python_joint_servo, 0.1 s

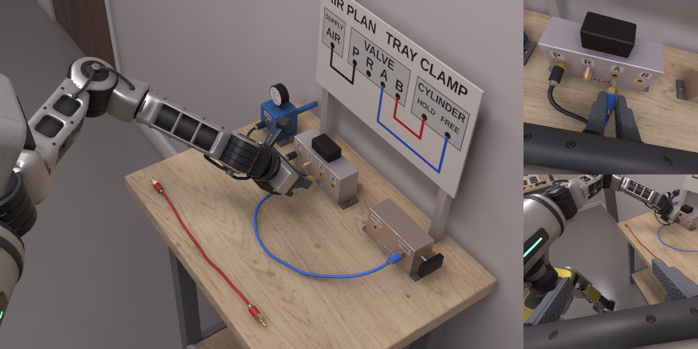R joints 59 33 -24 116 -58 89 -30, 312 -50 333, -31 84 -45, 93 37 5, 110. L joints 95 80 -117 93 -139 45 77, 502 563 55, 57 42 -70, 59 -81 0, 13. Torso joints 413. Base. Camera 472 -478 1079, -4 72 -70, 100 5 0
right.servo_j([1.030, 0.570, -0.426, 2.023, -1.015, 1.548, -0.523])
right.gripper.move(0.110)
left.servo_j([1.654, 1.400, -2.050, 1.617, -2.425, 0.787, 1.345])
left.gripper.move(0.013)
torso.move(0.413)
base.move(0.000, 0.000, 0.000)

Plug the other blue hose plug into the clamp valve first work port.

left.servo_j([1.653, 1.392, -2.047, 1.603, -2.417, 0.784, 1.339])
left.gripper.move(0.000)
